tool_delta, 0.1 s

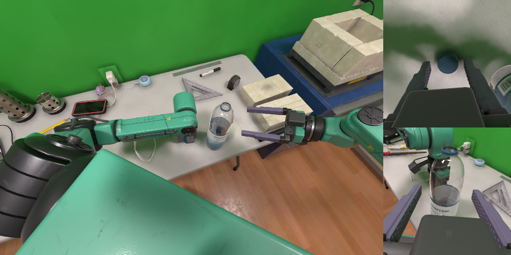R 174 397 248, -89 31 33, 35 0 94, 80. L -22 604 289, 0 100 -1, 95 0 31, 52. Camera 630, 0 87 49, 100 0 0

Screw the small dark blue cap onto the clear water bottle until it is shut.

R500500500 L500499508500500500500
